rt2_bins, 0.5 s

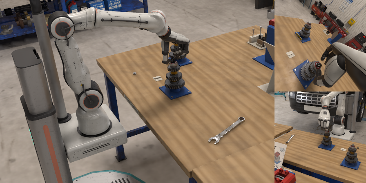R 524 33 177, 0 1 -100, 93 37 1, 26, tips 23 34 155, 24 100 156, 9 62 105, -14 57 94, -30 55 84. Base. Camera -258 -1470 998, 31 81 -50, 91 -40 -10

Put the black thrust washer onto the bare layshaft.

0 128 128 129 150 116 61 206 128 128 128 128 128 128 128 128 128 128 128 128 128 128 128 128 128 128
